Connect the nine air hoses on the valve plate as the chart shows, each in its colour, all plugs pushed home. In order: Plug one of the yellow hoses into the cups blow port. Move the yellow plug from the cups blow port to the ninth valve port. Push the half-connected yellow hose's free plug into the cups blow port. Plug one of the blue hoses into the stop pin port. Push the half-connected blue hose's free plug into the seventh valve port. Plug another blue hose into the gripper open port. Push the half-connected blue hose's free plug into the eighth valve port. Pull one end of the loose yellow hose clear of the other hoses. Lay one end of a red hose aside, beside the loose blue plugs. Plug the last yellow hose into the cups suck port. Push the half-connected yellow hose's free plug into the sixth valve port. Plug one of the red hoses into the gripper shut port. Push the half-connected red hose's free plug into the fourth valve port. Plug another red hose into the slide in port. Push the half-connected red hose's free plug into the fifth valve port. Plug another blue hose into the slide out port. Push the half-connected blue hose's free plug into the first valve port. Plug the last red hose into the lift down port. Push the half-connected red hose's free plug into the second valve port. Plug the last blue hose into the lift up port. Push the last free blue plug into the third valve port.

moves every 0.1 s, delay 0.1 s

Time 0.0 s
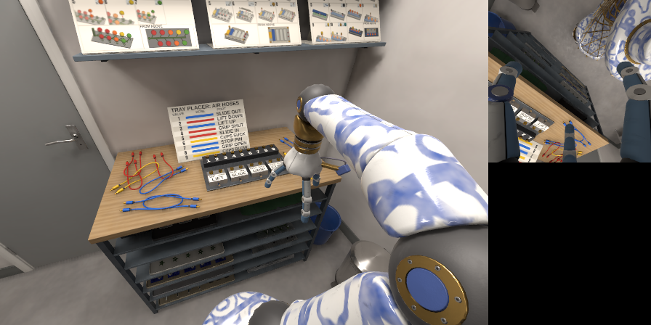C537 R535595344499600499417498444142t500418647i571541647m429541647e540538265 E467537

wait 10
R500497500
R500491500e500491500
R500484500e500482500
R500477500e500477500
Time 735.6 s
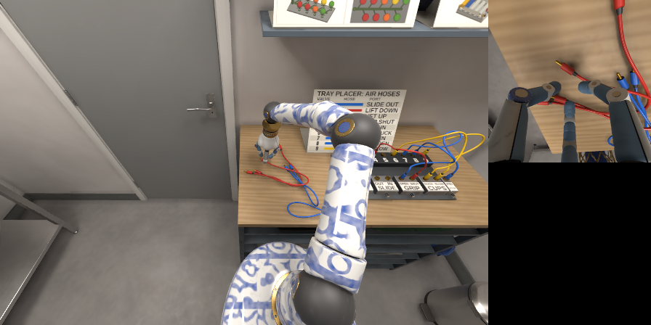C550 R526666401499600502577503436032t500469647i519511647m482510646e560571332 E500550

Rt500487499
Rt500493500
Rt500497500
hold
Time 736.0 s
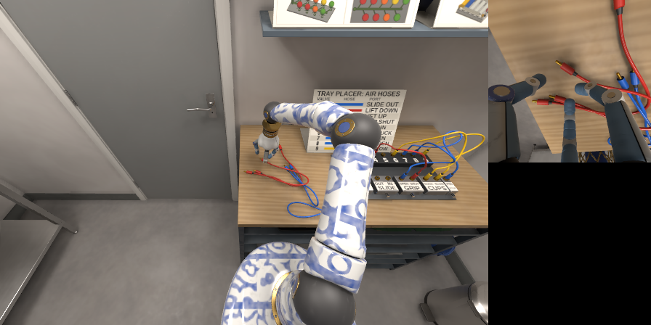C550 R526666401499600502577503436040t500451647i515509646m485509646e560571332 E500550

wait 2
R507506503500503500500
R513513506500506500500
R512519506500506500500
R508521504
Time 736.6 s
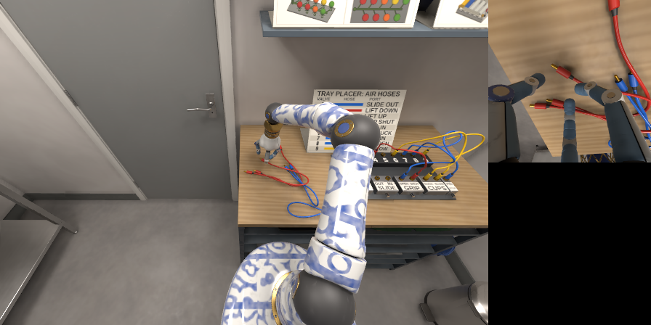C550 R529669402499600502573502432040t500451647i515509646m485509646e561574333 E500550

R503514502
R501505500500500500500
R500500500
hold
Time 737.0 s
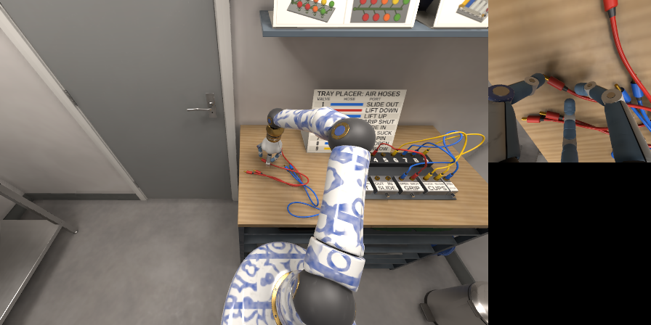C550 R531674403499600502572502431040t500451647i515509646m485509646e561576334 E500550

R500501500
R499505499500502500500
R498509499500503500500
R498509499
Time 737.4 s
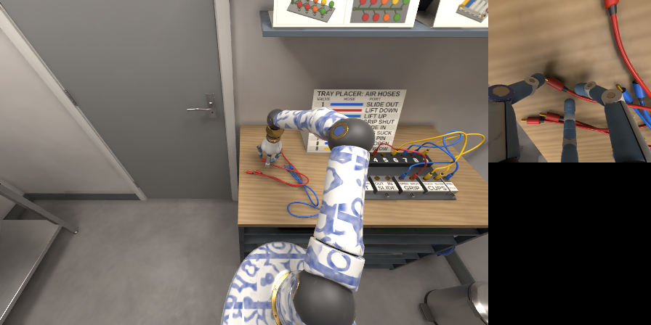C550 R530676403499600502571502429040t500451647i515509646m485509646e561577335 E500550

R499506500
R500503499
R500502499
hold
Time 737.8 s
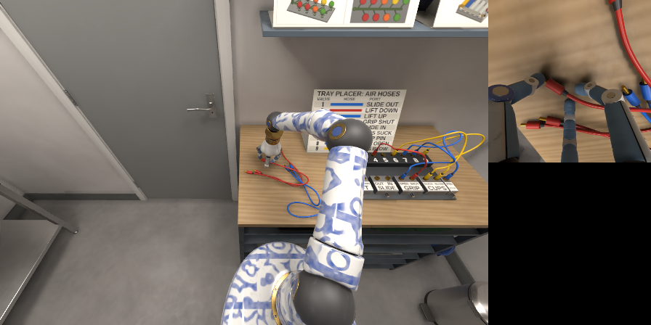C550 R530678403499600503571503429040t500451647i515509646m485509646e560578335 E500550

R500501500t500501499
Rt500502499
hold
Rt500502500
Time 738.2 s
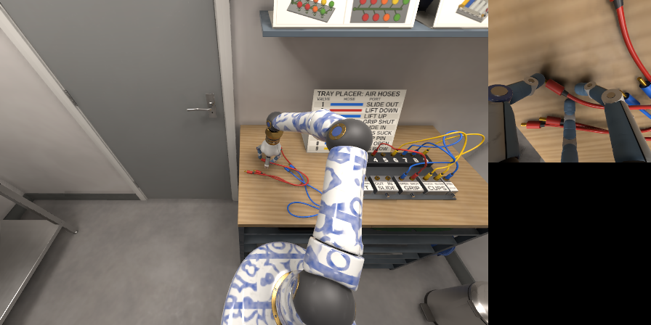C550 R530678403499600503571503429040t500451646i515509646m485509646e560578335 E500550

Rt500502501
Rt500499501i497498500m503498500
Rt500501502
Ri497498500
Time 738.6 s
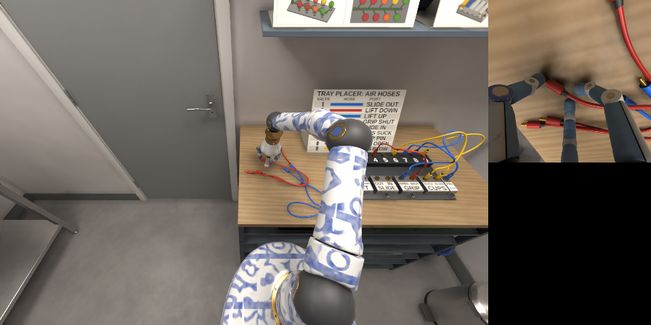C550 R530678403499600503571503429037t500451647i513508647m487508646e560578335 E500550

Ri497498500m503498500
Ri497498500m503498500
Rt500501499i497498500m503498500
Ri497498500m503498500
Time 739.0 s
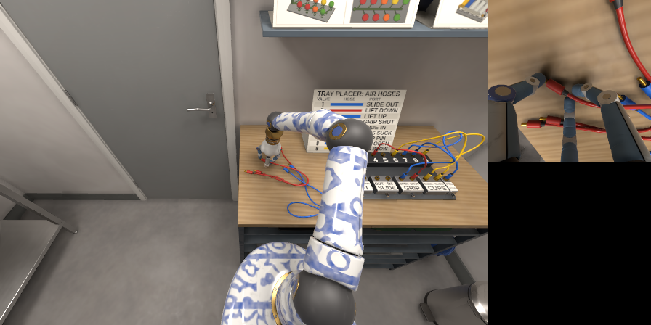C550 R530677403498600503571503429032t500452648i510506647m490506646e560577335 E500550

Rt500499498i497498500m503498500
Rt500499498
Rm502499500
Ri498500500
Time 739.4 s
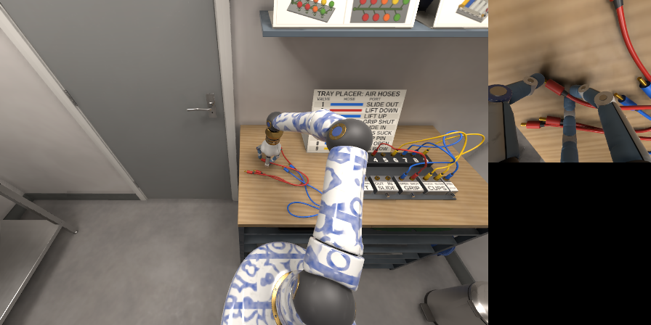C550 R530678403499600503571503429029t500450645i508504647m492504647e560578335 E500550

Rt500502501
Rt500502503i497501500m501500500
R500500500501499501500t500504503i497501499m502500500
R501499499505496506500t500504503m501500500e509492493
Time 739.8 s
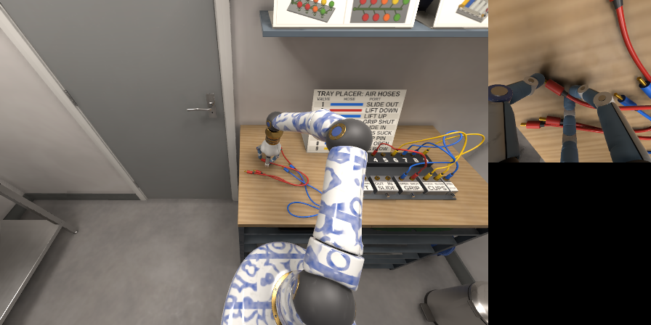C550 R530677403498600503571503430027t500452647i506504647m492504647e561577335 E500550

R500500500500500500500i499500499e500500500
Rt500501500i500499499
Rt500498498i500499500
Rt500495497
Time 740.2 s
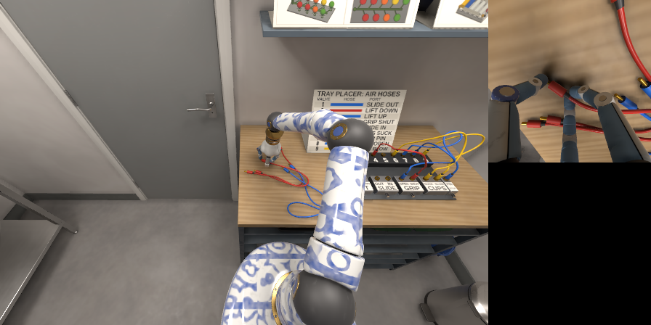C550 R530677403498600503571504430025t500455648i507504646m493504647e561577335 E500550

Rt500495497
Rt500495497
R501499499506496507500t500499500e513491491
R505498497517489520500t500501501m501499499
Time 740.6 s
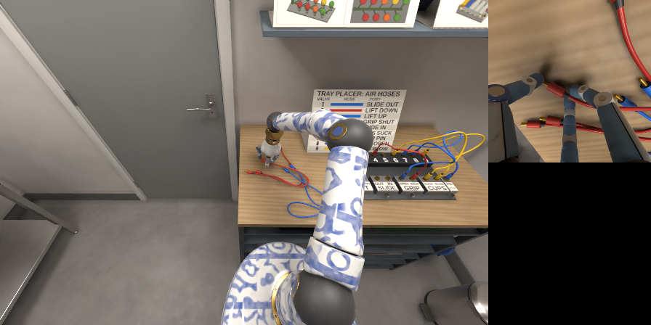C550 R530678403495600506572508431029t500449645i507504647m493504647e563576334 E500550

R507497496523488527500
R507497496522493526500t500502501
R504499497519498523500
R503500497517500521500
